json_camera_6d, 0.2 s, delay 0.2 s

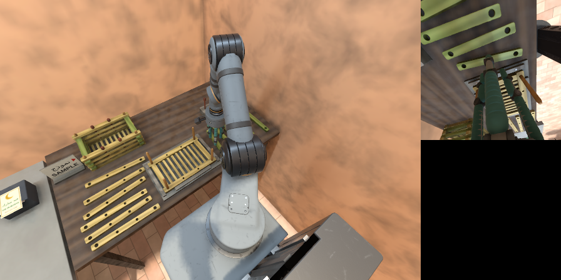R 27 -10 1004, 0 60 80, 85 42 -31, 47. Base. Camera 861, 0 -59 -80
{"arm": {"position": [0.027, -0.010, 1.004], "rotation": [0.523, -0.684, 0.509, 0.852, 0.420, -0.312], "gripper": 0.047}, "base": [0.000, 0.000, 0.000]}

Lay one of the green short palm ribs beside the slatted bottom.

{"arm": {"position": [0.027, -0.004, 1.014], "rotation": [0.523, -0.684, 0.509, 0.852, 0.419, -0.312], "gripper": 0.047}, "base": [0.000, 0.000, 0.000]}
